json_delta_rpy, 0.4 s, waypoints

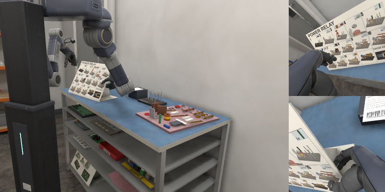R 594 69 123, 8 90 -43, 81 -31 -50, 33, tips 15 23 125, 24 71 125, 6 70 125, -10 40 63, -22 40 58. L 463 270 266, 0 0 -100, -99 -10 0, 96, tips 15 12 123, 21 -106 124, 4 -106 125, -13 -107 122, -28 -104 102. Base. Camera -706 -718 428, 91 33 -25, 35 -94 4

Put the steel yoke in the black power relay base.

{"right": {"position": {"x": -0.9, "y": -13.2, "z": 6.2}, "thumb": {"thumb_x": 0.0, "thumb_y": 0.1, "thumb_z": 0.0}, "index": {"index_x": 0.1, "index_y": 0.1, "index_z": 0.0}, "middle": {"middle_x": 0.0, "middle_y": 0.1, "middle_z": 0.0}, "ring": {"ring_x": 0.0, "ring_y": 0.0, "ring_z": 1.9}, "little": {"little_x": 0.4, "little_y": -0.2, "little_z": 0.6}}, "left": {"position": {"x": 0.1, "y": 0.0, "z": 0.0}}, "base": {"forward": -0.3, "left": -0.1, "turn_left": 0.0}}
